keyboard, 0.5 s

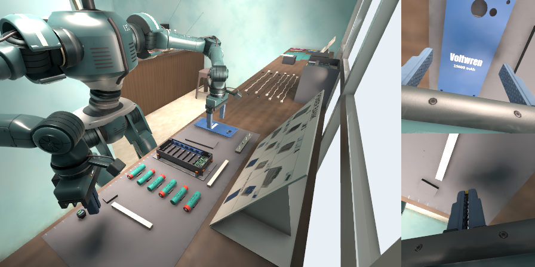R -245 395 285, 0 100 0, 17 0 -99, 4. L 74 419 753, 0 100 0, -55 0 -83, 100. Base. Camera 462, 1 54 84, 100 -2 0

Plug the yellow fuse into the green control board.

R> d91 r7 w79 e15 x4 L> a1
